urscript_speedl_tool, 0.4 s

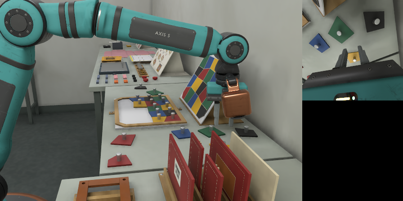R 219 321 758, 0 100 0, 99 0 -13, 32. Camera 383, 0 31 95, 100 1 0

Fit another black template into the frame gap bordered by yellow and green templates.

speedl(in_tool([0.112, 0.137, 0.005, 0.02, 0.00, 0.07]), a=5)
rq_move(180)
